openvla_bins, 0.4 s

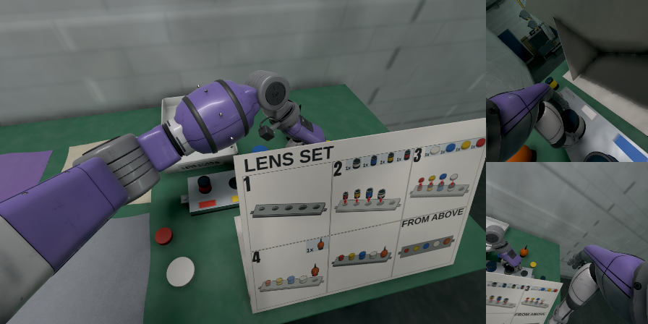R 319 -117 149, 0 64 77, 21 -75 63, 96, tips 15 -12 123, 21 106 124, 4 106 125, -13 107 122. L 147 5 555, 0 64 77, -100 -4 3, 41, tips 15 -19 124, 23 -75 126, 6 -74 125, -10 -43 56. Base. Head 12 50. Camera 483, 0 -64 -77

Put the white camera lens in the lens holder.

128 128 128 128 128 128 255 128 128 128 128 128 128 128 128 128 128 128 128 128 131 132 128 128 128 70 127 139 131 129 124 129 128 123 129 128 128 128 128 128 128 128 128
